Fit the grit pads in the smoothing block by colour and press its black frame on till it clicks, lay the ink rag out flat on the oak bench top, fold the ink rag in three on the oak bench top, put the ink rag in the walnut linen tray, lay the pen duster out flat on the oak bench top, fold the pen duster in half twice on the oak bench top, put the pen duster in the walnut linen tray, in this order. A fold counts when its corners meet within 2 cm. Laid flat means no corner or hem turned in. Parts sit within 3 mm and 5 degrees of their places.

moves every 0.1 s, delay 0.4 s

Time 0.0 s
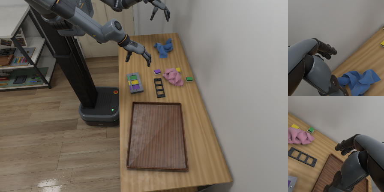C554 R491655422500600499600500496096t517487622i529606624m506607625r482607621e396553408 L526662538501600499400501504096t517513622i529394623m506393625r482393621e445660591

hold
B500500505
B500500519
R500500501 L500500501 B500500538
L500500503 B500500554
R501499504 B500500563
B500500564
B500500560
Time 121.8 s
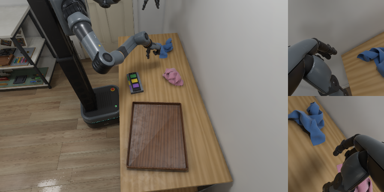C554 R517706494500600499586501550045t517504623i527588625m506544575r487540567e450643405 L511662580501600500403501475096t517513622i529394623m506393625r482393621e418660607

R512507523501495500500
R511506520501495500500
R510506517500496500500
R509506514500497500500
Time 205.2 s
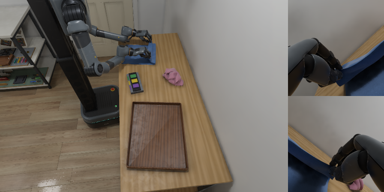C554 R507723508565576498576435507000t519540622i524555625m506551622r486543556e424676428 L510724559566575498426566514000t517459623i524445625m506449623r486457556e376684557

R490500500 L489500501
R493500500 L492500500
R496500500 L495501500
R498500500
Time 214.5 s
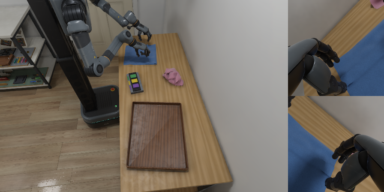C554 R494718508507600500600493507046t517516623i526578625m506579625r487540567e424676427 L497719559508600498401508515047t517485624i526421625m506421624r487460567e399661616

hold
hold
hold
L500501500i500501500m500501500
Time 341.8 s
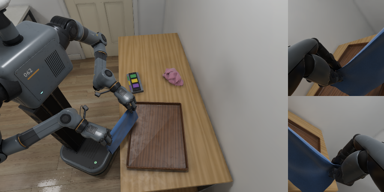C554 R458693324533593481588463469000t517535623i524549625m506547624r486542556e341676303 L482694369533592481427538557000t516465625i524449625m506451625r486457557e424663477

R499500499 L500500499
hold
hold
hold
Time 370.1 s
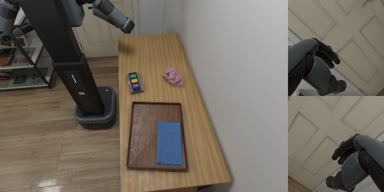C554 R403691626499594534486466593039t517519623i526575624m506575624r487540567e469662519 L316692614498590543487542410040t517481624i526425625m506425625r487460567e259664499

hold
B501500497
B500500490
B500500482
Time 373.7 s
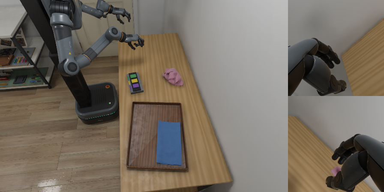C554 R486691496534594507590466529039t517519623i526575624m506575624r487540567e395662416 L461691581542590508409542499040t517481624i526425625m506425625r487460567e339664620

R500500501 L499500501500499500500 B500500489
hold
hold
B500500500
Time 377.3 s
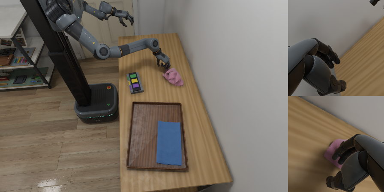C554 R534727486490599502596510473039t517519623i526575624m506575624r487540567e434666453 L466691571543590504410542508040t517481624i526425625m506425625r487460567e351663621

R503501500
R506504500
R508506500
R509508499
R509509499
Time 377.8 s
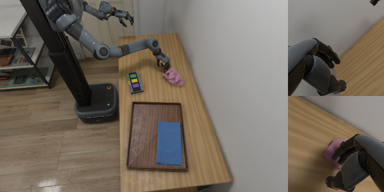C554 R534727485490599502596510473039t517519623i526575624m506575624r487540567e433666452 L466691571543590504410542508040t517481624i526425625m506425625r487460567e351663621

R507510499
R505510499
R503507499
R501504500
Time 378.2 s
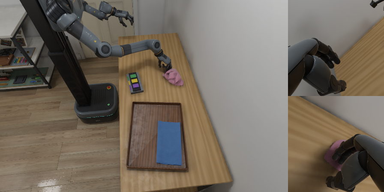C554 R537730485490599502596511473039t517519623i526575624m506575624r487540567e436664455 L466691571543590504410542508040t517481624i526425625m506425625r487460567e350663621

hold
R499501500
R498501501500499500500
R496501503
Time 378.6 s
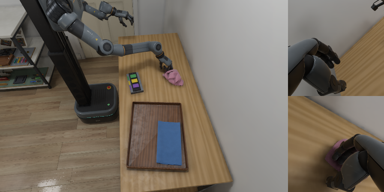C554 R540734485490599502596510474039t517519623i526575624m506575624r487540567e438663459 L466691571543590504410542508040t517481624i526425625m506425625r487460567e350663621

R494501505500498500500
R492501507500497500500
R490501509500495500500
R487501511500494500500i500499500e493505491
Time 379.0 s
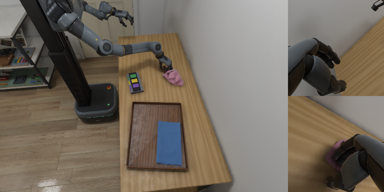C554 R539734485490599502596510474040t517519623i526575624m506575624r487540567e438663459 L466691571543590504410542508040t517481624i526425625m506425625r487460567e350663621

R485501512500493501500
R483501513500493501500i500499501
R480501515500492500500
R478501515500491500500
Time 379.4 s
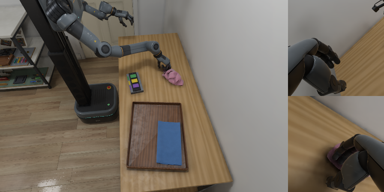C554 R535734489491600501597509480040t517519623i526575624m506575624r487540567e435665457 L466691571543590504410542508040t517481624i526425625m506425625r487460567e351663621

R477502514500491500500
R477502513500491501500
R476502512500491501500
R475502512501491501500
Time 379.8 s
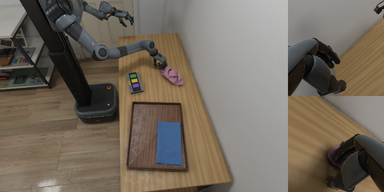C554 R528734494491600500599509491039t517519623i526575625m506575624r487540567e431668453 L466691571543590504410542508040t517481624i526425625m506425625r487460567e350663621

R474502511501490500500i500500499
R473502510500490500500
R473501510500491501500
R474500510500491501500
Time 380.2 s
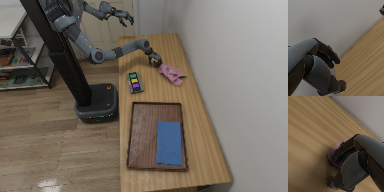C554 R518734500491600499600509504039t517519623i526575625m506575624r487540567e425671448 L466691571543590504410542508040t517481624i526425625m506425625r487460567e350663621

R475500510500491500500e490501487
R475500509500491500500
R474501508500490500500
R474501507500491500500
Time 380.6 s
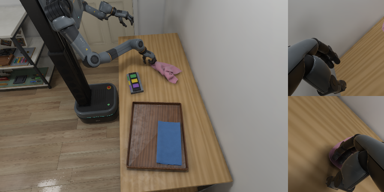C554 R506734504492600498598508518039t517519623i526575624m506575624r487540567e418673443 L466691571543590504410542508040t517481624i526425625m506425625r487460567e350663621

R474501507500491500500
R473501507500491500500
R473501507500491500500
R474501506500491501500
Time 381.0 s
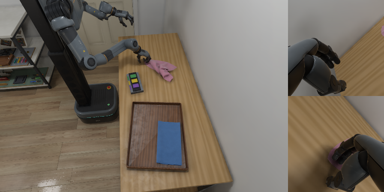C554 R495734508493600497595508531039t517519623i526575624m506575624r487540567e413674438 L466691571543590504410542508040t517481624i526425625m506425625r487460567e351664621

R474500505500491501500
R473500504500491500500i500500501
R473500503500491500500
R474501504500491500500
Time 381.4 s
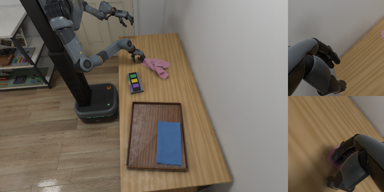C554 R484734510494600496590507543039t517519623i526575624m506575624r487540567e407674434 L466691571543590504410542508040t517481624i526425625m506425625r487460567e351664621

R474501504500492500500
R473502504500494500500
R473502505
R472502505
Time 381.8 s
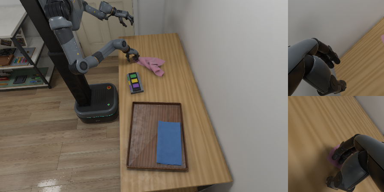C554 R472734512495600495583507555040t517519623i526575625m506575624r487540567e402673429 L466691571543590504410542508040t517481624i526425625m506425625r487460567e351664621

R472501505e485500498
R473501504i500500499
R475501504
R477501504
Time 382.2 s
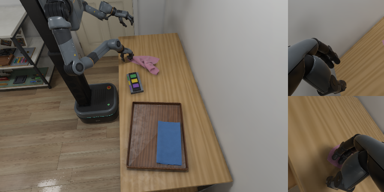C554 R461734514496600495579506561039t517519623i526575625m506575624r487540567e397672426 L466691571543590504410542508040t517481624i526425625m506425625r487460567e351664621

R479500503
R482500502
R486501501
R489501501
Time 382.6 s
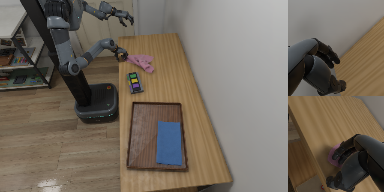C554 R450734515496600495579506561039t517519623i526575624m506575624r487540567e389672425 L466691571543590504410542508040t517481624i526425625m506425625r487460567e351663621

R491500501
R494500501
R497500501
R499500500i500499501
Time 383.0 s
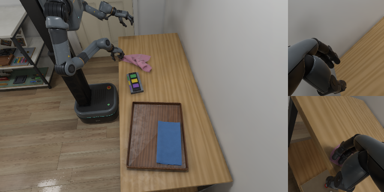C554 R442734516496600495579506561040t517519623i526575624m506575624r487540567e384672425 L466691571543590504410542508040t517481624i526425625m506425625r487460567e351663621

hold
hold
hold
hold
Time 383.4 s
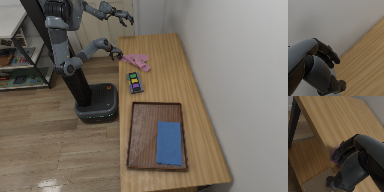C554 R440734516496600495579507561040t517519623i526575624m506575624r487540567e382672425 L466691571543590504410542508040t517481624i526425625m506425625r487460567e351663621

L500500500500501500500
L500500500501502501500
L501500500501505502500
L503501500502508503500
R500501500i500500499 L505502500503512504500
L506502498504515504500
L508503496504516505500
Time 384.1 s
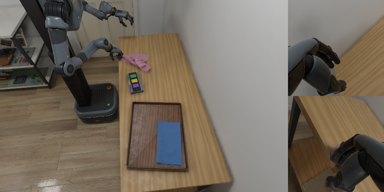C554 R440734516496600495579506561039t517519623i526575625m506575624r487540567e382672425 L466691571542591504410542509040t517481624i526425625m506425625r487460567e351663622

L510505495504517506500
L513507493504517506500
R500500500 L514509490504517506500
R500499500 L515510487504517505500
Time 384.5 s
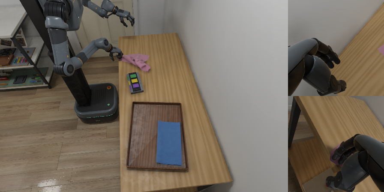C554 R440734516496600495579506561039t517519623i526575624m506575624r487540567e382672425 L468692570538592501411536526040t517481624i526425625m506425625r487460567e357656631

L517512486504516505500
R500497500 L518513484504516506500
R500496500500501500500 L518514482504517506500
R500496501500507501500 L517515480504517506500
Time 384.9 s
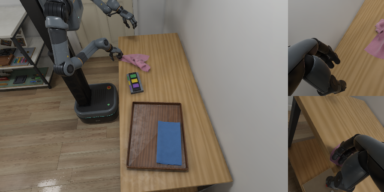C554 R440734516496600495579507561039t517519623i526575624m506575624r487540567e382672425 L473695567530596499418526550040t517481624i526425625m506425625r487460567e372647639

R499495502500512501500 L517516478504517505500
R498495504500515501500 L517516476503517505500
R498496504500516500500 L516516476503517506500
R500496504500517500500e488508518 L516516475504517506500
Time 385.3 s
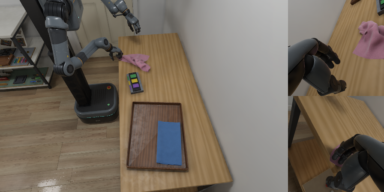C554 R440733516496600495579507560039t517519623i526575624m506575624r487540567e382672425 L480701561521598499431516570040t517481624i526425625m506425625r487460567e391642639

R502496504500517501500 L516516475504516506500
R504497505500517501500 L515517475504516505500
R505498505499516500500 L514518475504517505500
R505500505499516500500 L512519475504517505500
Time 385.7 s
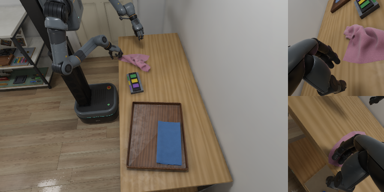C554 R439731518493600496590508542039t517519623i526575624m506575624r487540567e375675431 L487709551513599500450507587040t517481624i526425625m506425625r487460567e410640633

R505501505500516501500 L511518477504515505500
R505502505500517501500 L509519479504513504500
R504503505499517500500 L508519481503510503500
R502504504499516500500e499504520 L505518484501506502500
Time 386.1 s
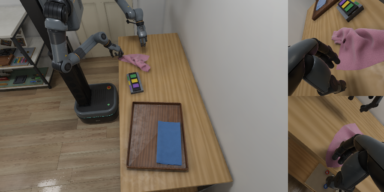C554 R441730520492600498598508518039t517519623i526575624m506575624r487540567e371679440 L494716541505600504473497596040t517481624i526425625m506425625r487460567e426639620

R501504504500516501500e505503514 L503517488501503501500
R501504504500514501500e511503508 L502516493
R501505503500512500500e513503503 L501514497500500499500
R501505501500507500500e512502499 L500512500
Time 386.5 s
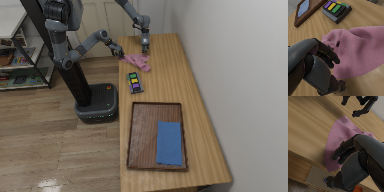C554 R443731522490600500599510493039t517519623i526575624m506575624r487540567e369681451 L498725531499600509493491599040t517481624i526425625m506425625r487460567e436642603

R500504500 L500509501
Re505500496 L500507500
R500502500 L500504500
L500503500
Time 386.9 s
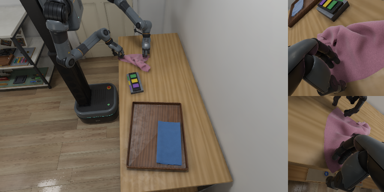C554 R443733523490599502595510472039t517519623i526575624m506575624r487540567e373682455 L499732528499600509496491599040t517481624i526425625m506425625r487460567e437645596

hold
Ri500501501
hold
Li500498500
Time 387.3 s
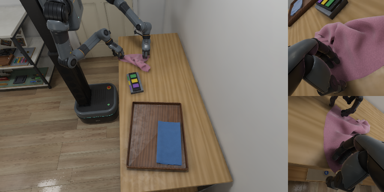C554 R443734523490599502595510470039t517519623i526575624m506575624r487540567e375683454 L499735528499600509496491599039t517481624i526426625m506425625r487460567e436647594

R500501500
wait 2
L500502501
R500501499 L500502502501499500500
R500501499500499500500 L500502503501498500500i500498500
R500501498500498500500i500502500 L499502505500496500500i500498501
R500501498500498500500 L499502507500495500500
R500501497500497500500 L500503510501494501500
